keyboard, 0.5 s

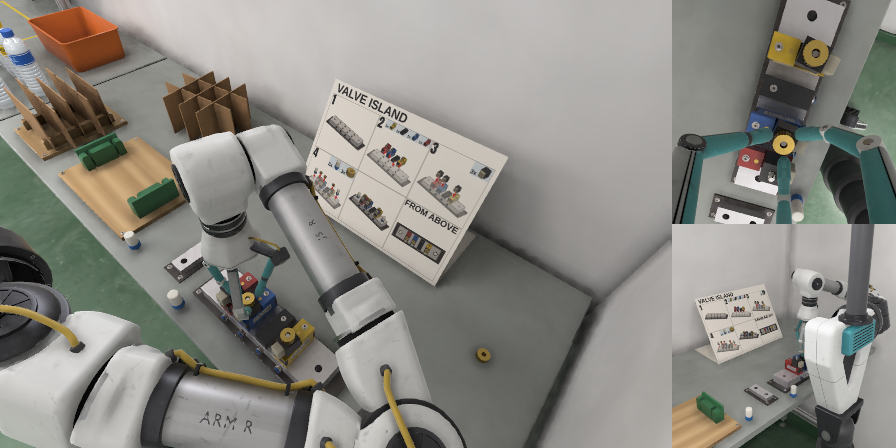R -141 585 341, -1 100 1, -80 0 -60, 30, tips 0 -21 200, 18 10 200, -19 11 199. Base. Camera 696, 2 75 66, 100 -2 0

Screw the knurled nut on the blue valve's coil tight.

> a1 q33 x1
